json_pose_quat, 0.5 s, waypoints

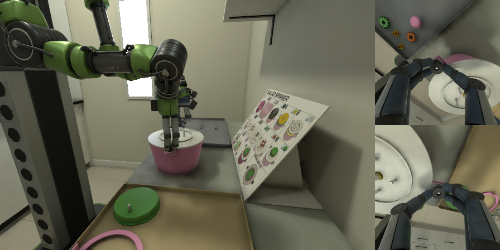R 556 -135 134, 3 -5 -100, 50 -86 6, 18, tips 0 -17 145, 12 17 146, -12 18 146. L 524 91 133, -5 3 -100, 78 -62 -6, 19, tips 0 19 144, 12 -17 146, -12 -18 146. Base. Camera 727 -580 336, -24 93 -29, 97 25 -1
{"right": {"position": [0.556, -0.135, 0.134], "rotation": [0.027, 0.965, 0.261, 0.007], "gripper": 0.018, "thumb": [0.000, -0.017, 0.145], "index": [0.012, 0.017, 0.146], "middle": [-0.012, 0.018, 0.146]}, "left": {"position": [0.524, 0.091, 0.133], "rotation": [0.026, -0.900, -0.435, 0.014], "gripper": 0.019, "thumb": [0.000, 0.019, 0.144], "index": [0.012, -0.017, 0.146], "middle": [-0.012, -0.018, 0.146]}, "base": [0.000, 0.000, 0.000]}

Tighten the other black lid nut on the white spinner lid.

{"right": {"position": [0.560, -0.136, 0.134], "rotation": [0.028, 0.965, -0.262, -0.008], "gripper": 0.001, "thumb": [0.000, -0.004, 0.139], "index": [0.012, 0.008, 0.143], "middle": [-0.012, 0.005, 0.142]}, "left": {"position": [0.523, 0.089, 0.133], "rotation": [0.024, -0.998, 0.064, -0.002], "gripper": 0.001, "thumb": [0.000, -0.002, 0.136], "index": [0.012, -0.002, 0.140], "middle": [-0.012, -0.001, 0.140]}, "base": [0.000, -0.001, 0.001]}
